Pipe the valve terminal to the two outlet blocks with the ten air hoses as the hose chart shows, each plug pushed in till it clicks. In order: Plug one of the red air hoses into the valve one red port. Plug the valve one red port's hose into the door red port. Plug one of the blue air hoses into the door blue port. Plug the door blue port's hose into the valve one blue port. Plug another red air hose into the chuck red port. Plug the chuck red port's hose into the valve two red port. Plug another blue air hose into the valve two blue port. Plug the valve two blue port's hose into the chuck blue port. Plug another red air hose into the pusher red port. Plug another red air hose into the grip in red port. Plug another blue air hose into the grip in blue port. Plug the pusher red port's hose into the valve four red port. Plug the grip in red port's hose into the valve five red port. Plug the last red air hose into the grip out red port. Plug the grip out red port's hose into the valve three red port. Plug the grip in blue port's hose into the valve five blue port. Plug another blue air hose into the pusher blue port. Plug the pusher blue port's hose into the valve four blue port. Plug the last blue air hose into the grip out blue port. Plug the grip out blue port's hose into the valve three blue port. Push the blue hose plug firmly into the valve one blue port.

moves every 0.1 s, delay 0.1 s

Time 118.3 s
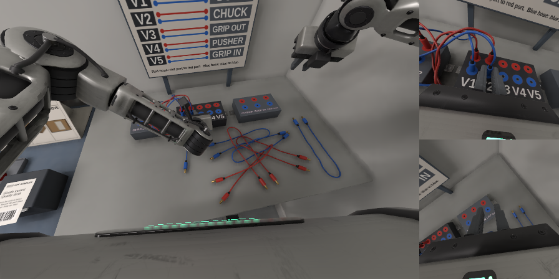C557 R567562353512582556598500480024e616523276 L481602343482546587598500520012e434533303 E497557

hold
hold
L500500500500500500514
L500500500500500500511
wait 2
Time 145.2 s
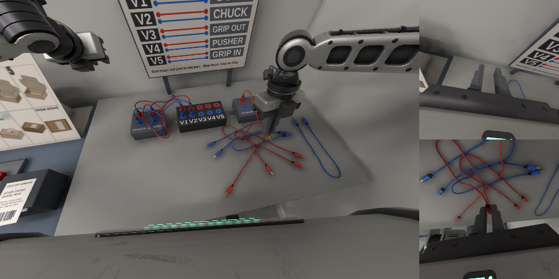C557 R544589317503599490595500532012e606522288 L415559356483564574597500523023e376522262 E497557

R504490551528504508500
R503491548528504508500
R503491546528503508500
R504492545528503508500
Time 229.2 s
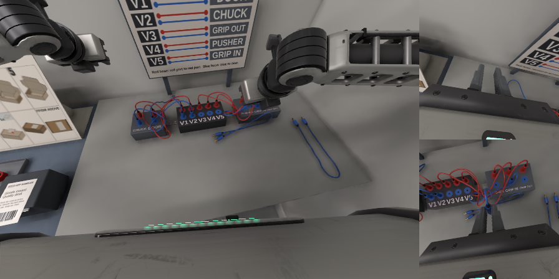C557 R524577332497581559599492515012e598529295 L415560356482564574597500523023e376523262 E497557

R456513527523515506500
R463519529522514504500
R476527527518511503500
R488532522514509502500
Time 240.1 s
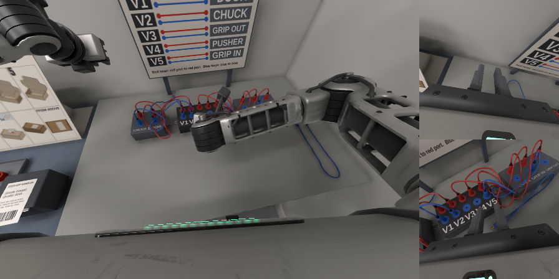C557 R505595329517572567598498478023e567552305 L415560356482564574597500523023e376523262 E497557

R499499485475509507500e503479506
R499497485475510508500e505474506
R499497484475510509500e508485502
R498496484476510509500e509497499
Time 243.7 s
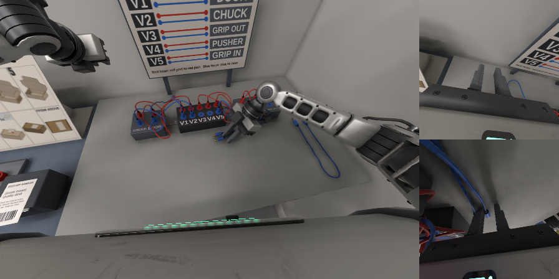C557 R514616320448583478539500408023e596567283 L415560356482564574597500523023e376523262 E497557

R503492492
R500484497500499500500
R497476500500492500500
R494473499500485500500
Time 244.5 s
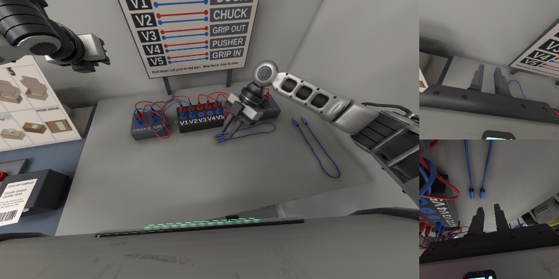C557 R511603317457583463565500424023e590562291 L415560356482564574597500523023e376523262 E497557

R499498499500496500500
R500499500
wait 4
R500501500
hold
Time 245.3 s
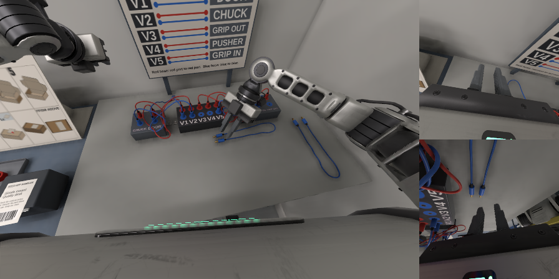C557 R511602317458583462567500425023e589562291 L415560356482564574597500523023e376523262 E497557

hold
hold
R499501500500506500500
R498503501500512500500
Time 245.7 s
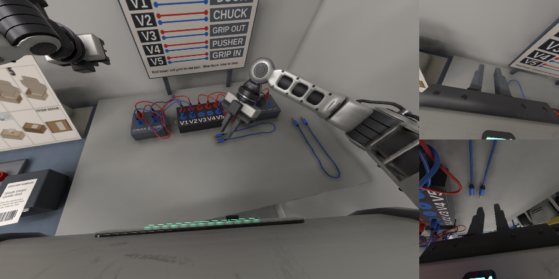C557 R511603317456583465562500421023e590562291 L415560356483564574597500523023e376523262 E497557

R498503501500515500500e512500492
R498503501500515500500
R499503502500515500500
R499503502500515501500
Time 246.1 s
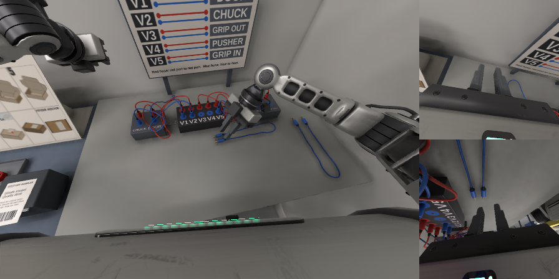C557 R510604318449583476542500409023e594563287 L415560356483564574597500523023e376523262 E497557

R499502502500515500500
R499503501500514500500
R499511500500509500500
R500518500
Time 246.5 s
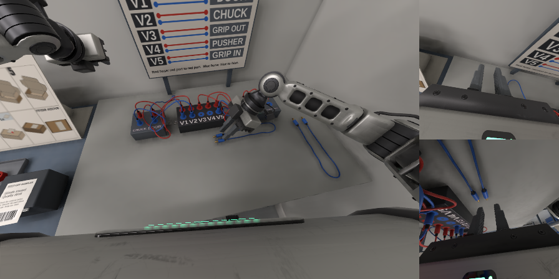C557 R510608318446583485526500404023e597564284 L415560356482564574597500523023e376523262 E497557

R500520500
R500519500
R499514500
R499510500
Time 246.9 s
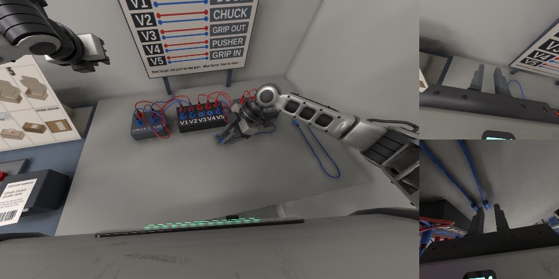C557 R510614318446583485527500404023e596567282 L415560356482564574597500523023e376523262 E497557

R500506500
R500503500
R500501500
hold
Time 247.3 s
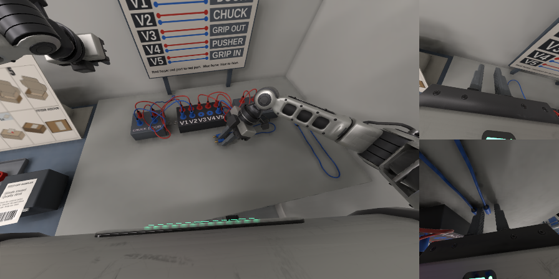C557 R509616318446583485527500404023e596568282 L415560356482564574597500523023e376523262 E497557

hold
R500500500500500500477
hold
hold
hold
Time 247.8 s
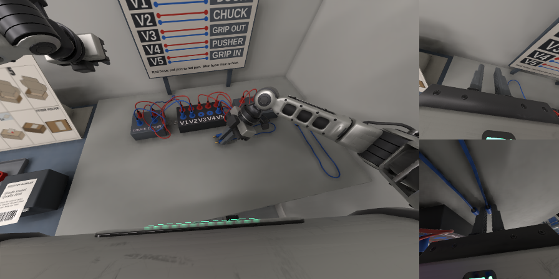C557 R509616318446583485527500404011e596568282 L415560356482564574597500523023e376523262 E497557

R501494500501499499500
R501482499501498498500
R503472499503495492500
R505469499506489484500
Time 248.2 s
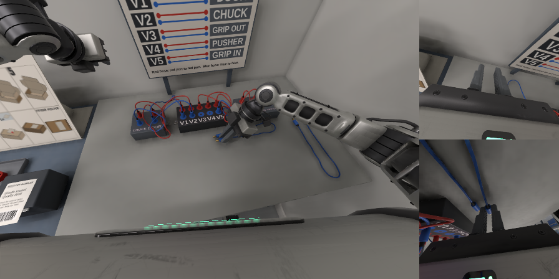C557 R511607318454588485533501405011e596564285 L415560356482564574597500523023e376523262 E497557

R506469499508485479500
R508471498509484477500
R510473496511484478500
R510474496512484480500
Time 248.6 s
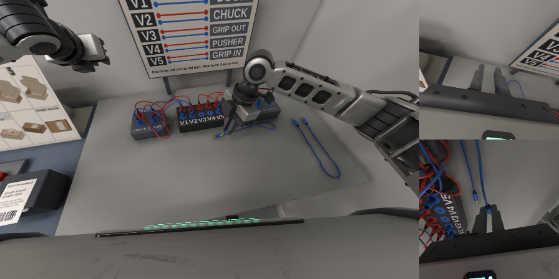C557 R514595317488599493555500416011e588554296 L415560356482564574597500523023e376523262 E497557

R511475496513483481500e487468518
R512475496514482482500e490456517
R513475497515482483500e496451513
R515476498516482485500e497447508
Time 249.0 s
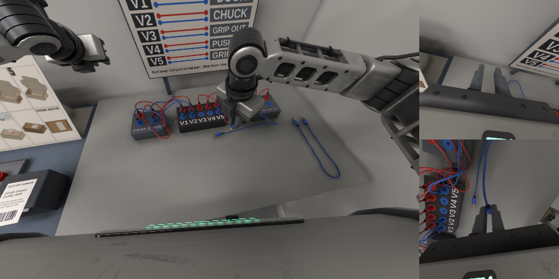C557 R519585316512598513573500432011e584537303 L415560356482564574597500523023e376523262 E497557

R518478503516481487500e502456501
R521481509516481488500e511470495
R522485516517480490500e517483491
R521491523517479491500
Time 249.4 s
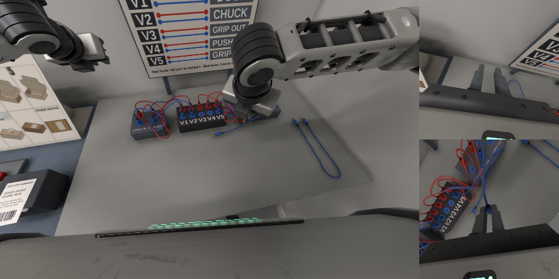C557 R528576319521588542590500456011e588522301 L415560356483565574597500523023e376523262 E497557

R519496528517478493500
R516502530517477495500
R513504533517476498500e537512472
R510507536515476500500
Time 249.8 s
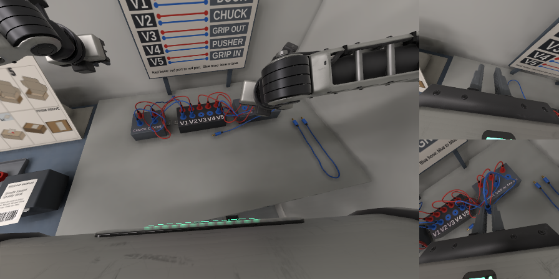C557 R536577335504571571600500494011e602524292 L415560356483564574597500523023e376523262 E497557

R506512538514475501500
R502518539512474501500
R499525535510475502500
R496531527507479502500
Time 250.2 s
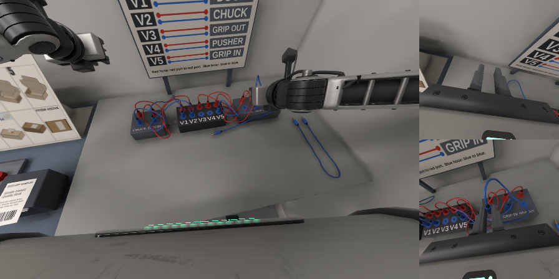C557 R536584349478559578596499527011e612530281 L415560356483564574597500523023e376523262 E497557

R496532516504485502500
R497529508501493501500
R499522503
R499511501
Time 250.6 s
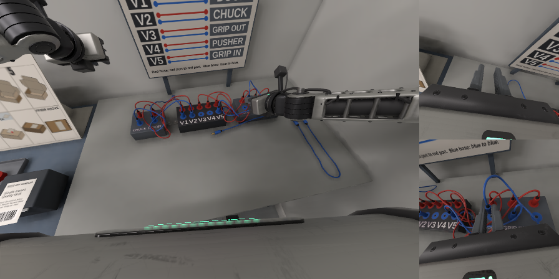C557 R535596354467556576592499540011e612536281 L415560356482564574597500523023e376523262 E497557

R499504501500500501500
hold
hold
hold
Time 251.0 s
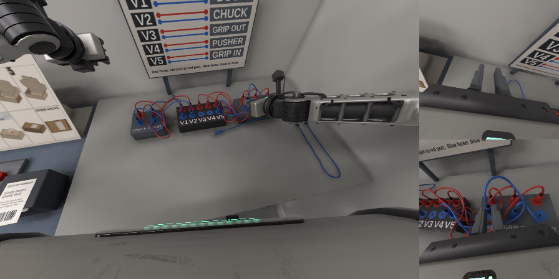C557 R535597354467556576591500540011e611537281 L415560356482564574597500523023e376523262 E497557

hold
hold
R500503501
R500505501
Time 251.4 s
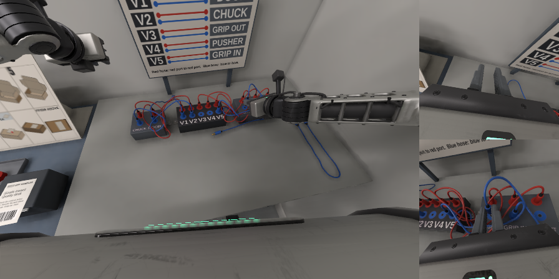C557 R535597354467556576592500540011e611537282 L415560356482564574597500523023e376523262 E497557

R500506500
R500506500
R500506500
R500506500
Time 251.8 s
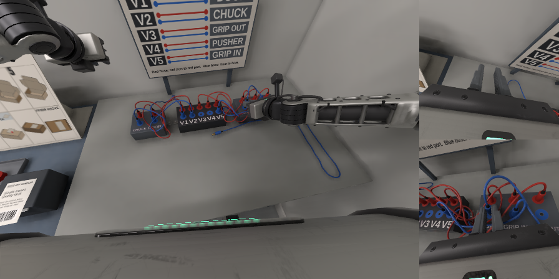C557 R535600354467556576592500540011e611538282 L415560356482564574597500523023e376523262 E497557

R500506500
R501507500
R501508500
R501509500
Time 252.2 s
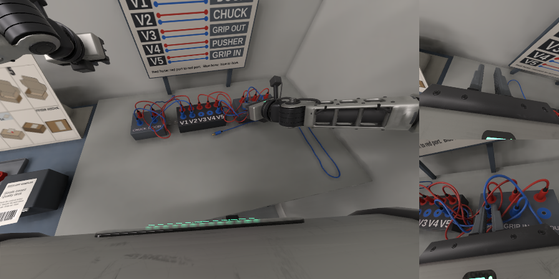C557 R535602354466555576591500540011e611540282 L415560356483564575597500523023e376523262 E497557

R501510500
R501512500
R501513500
R501513500
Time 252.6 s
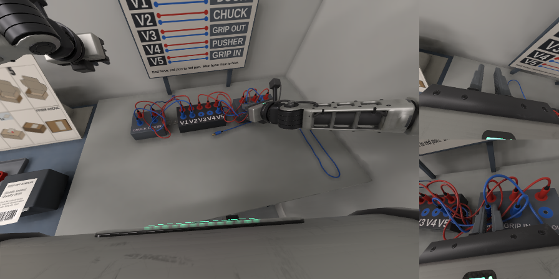C557 R535603355466554577591499541011e610541282 L415559356482564575597500523023e376523262 E497557

R500501501499500500500
R501501500498500499500
hold
hold
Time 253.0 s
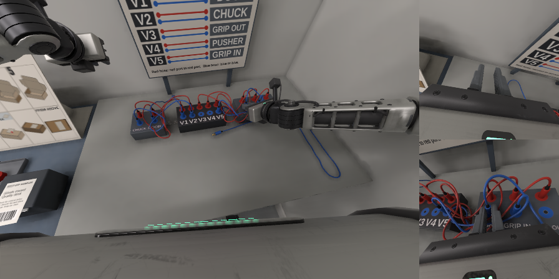C557 R535603354466555576591499541011e610541282 L415560356482564574597500523023e376523262 E497557

hold
hold
R501500500499501500500
R500499499
hold
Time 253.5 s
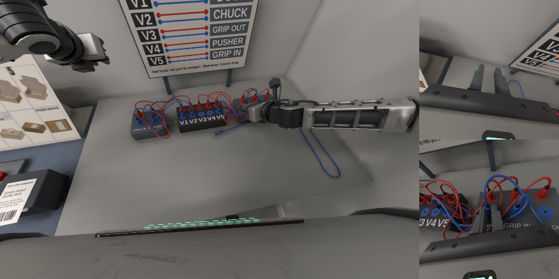C557 R535603354467556576592499540011e610540282 L415560356482564574597500523023e376523262 E497557

R500498499
hold
hold
R500500500
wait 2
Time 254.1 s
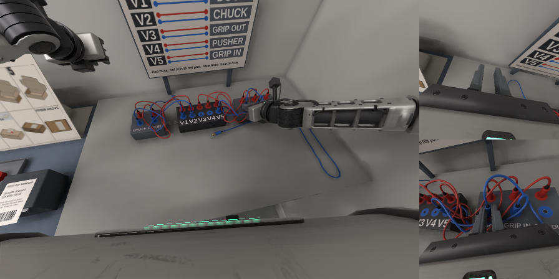C557 R535603354467556576592500540011e610540282 L415559356482564574597500523023e376523262 E497557

hold
R500500500500500500515
R500500500500500500512
hold
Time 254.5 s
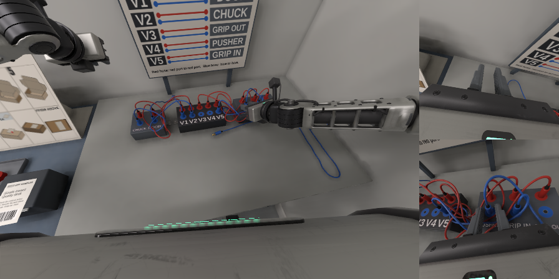C557 R535603354467556576592499540024e610540282 L415560356482564574597500523023e376523262 E497557

hold
R501496496
R505487487
R509477478499501499500
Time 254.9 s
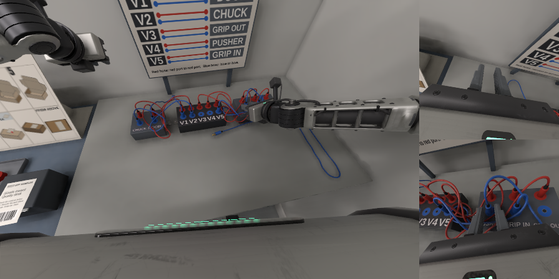C557 R536600351467556576592500540023e612539280 L415560356483564574597500523023e376523262 E497557

R513470471496504499500
R514468470491509498500
R511469473485516497500
R506471477481520496500
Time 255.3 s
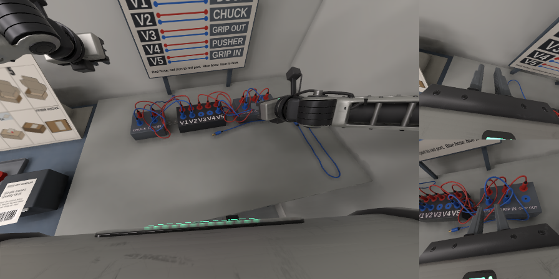C557 R541585338482569570597502523023e617530274 L415559356482564575597500523023e376523262 E497557

R499473482479520497500
R492474486479521499500
R487477490479521501500
R482480493478521503500
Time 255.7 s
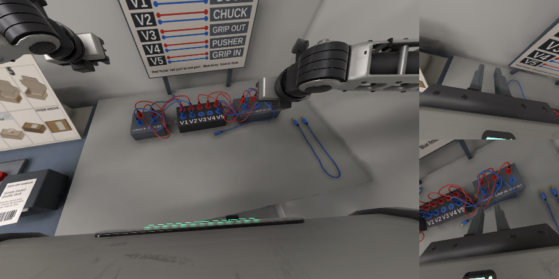C557 R538575332501588547600504491023e608521285 L415560356482564574597500523023e376523262 E497557

R476485495479521504500e467483529
R472491495480521506500e466488526
R471497496480520508500e471496521
R471505496481520509500
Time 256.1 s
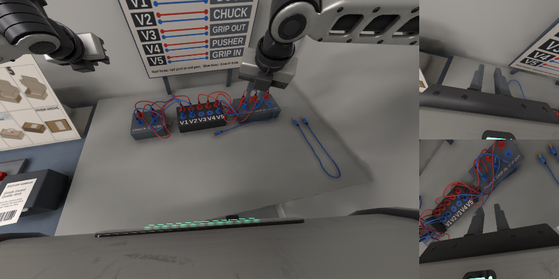C557 R526572330502598517591506459023e595516296 L415560356482564574597500523023e376523262 E497557

R472513496482520511500
R474519495483520513500
R477522496485520514500
R479526497486520515500
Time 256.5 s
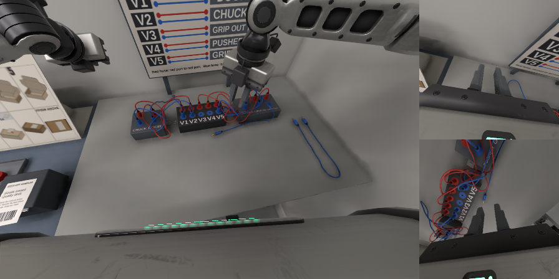C557 R516579328487599496575507435023e589523301 L415560356482564574597500523023e376523262 E497557

R481531498487520517500
R483534499488520517500
R485534500491518517500e510526492
R489531500494514514500
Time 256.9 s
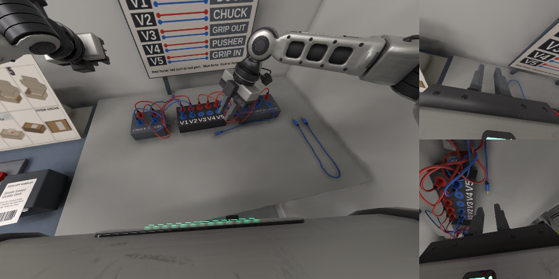C557 R507595328457589487548510413023e592536299 L415560356483564574597500523023e376523262 E497557

R495527500497509508500
R498519500499504504500
R499509500
hold
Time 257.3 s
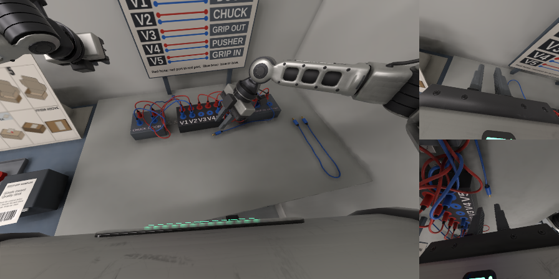C557 R506602328452587487542510410023e593541297 L415559356482564574597500523023e376523262 E497557

R500500500500500500500
hold
R501504500
R501514500500500499500
R501522500501500498500
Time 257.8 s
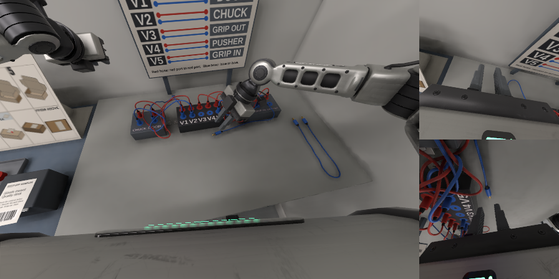C557 R507605328452587487542510410023e593543297 L415559356482564574597500523023e376523262 E497557

R501524500
R502521499
R501516499500501500500
R500511500
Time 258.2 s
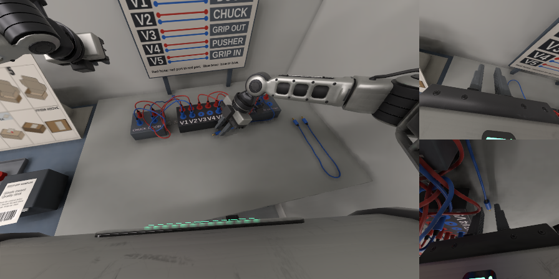C557 R507614327453587488542510410023e592547296 L415559356482564574597500523023e376523262 E497557

R499506500
R499503500
hold
hold
